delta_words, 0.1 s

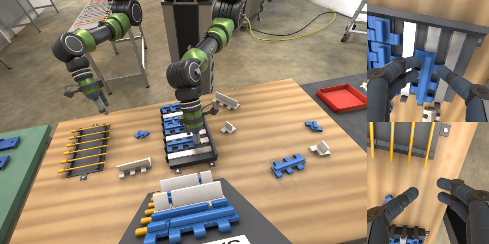R -367 454 478, -4 100 8, -45 -9 89, 27, tips 0 -22 145, 12 21 146, -12 21 146. L -14 497 345, -3 99 10, 24 10 -97, 25, tips 0 21 145, 12 -21 147, -12 -21 147. Base. Camera 576, -8 77 64, 100 10 0

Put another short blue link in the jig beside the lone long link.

R right 0 tipaway 0 close 1t500500500i500499499m500499499 L right 73 down 2 away 10 ccw 9 open 1t500500500i500500500m500500500 B500500500
